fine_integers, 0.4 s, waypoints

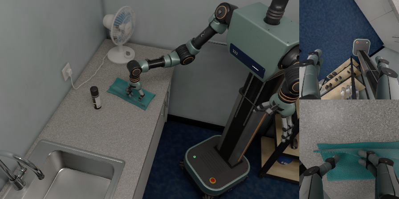R 546 -374 48, 0 0 -100, 48 -88 0, 45, tips 0 -32 145, 12 30 146, -12 30 146. L 315 326 443, 0 0 -100, 0 -100 0, 126, tips 0 75 145, 12 -74 147, -12 -74 147. Camera 1008 593 1211, -34 -58 -74, -87 49 1
54572,-37374,4757,30435,7734,17,4517,0,-3190,14513,1152,3025,14630,-1151,3048,14636,31536,32634,44257,-31413,-3,33,12610,0,7515,14544,1151,-7410,14652,-1151,-7410,14652

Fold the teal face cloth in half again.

49634,-34083,8004,30271,7683,91,4530,0,-3218,14538,1152,3018,14637,-1151,3109,14642,31437,32620,44283,-31414,-6,10,12610,0,7515,14544,1152,-7410,14652,-1151,-7410,14652
